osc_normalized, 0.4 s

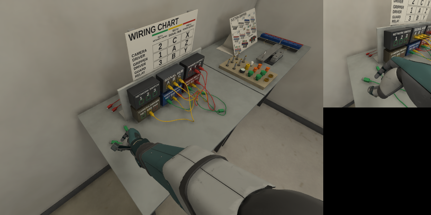R 38 582 118, -51 43 -75, 71 70 -9, 16, tips 15 25 125, 15 69 125, 6 43 74. Base. Head 53 49. Camera -13 235 698, 40 52 -75, 79 -61 0

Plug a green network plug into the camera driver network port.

[-0.003, 0.211, -0.184, 0.053, -0.051, 0.049, 0.68, 0.000, 0.000, 0.000, 0.000, 0.000, 0.000, 0.000, 0.000, 0.000, 0.000, 0.000, 0.000, 0.000, 0.000]
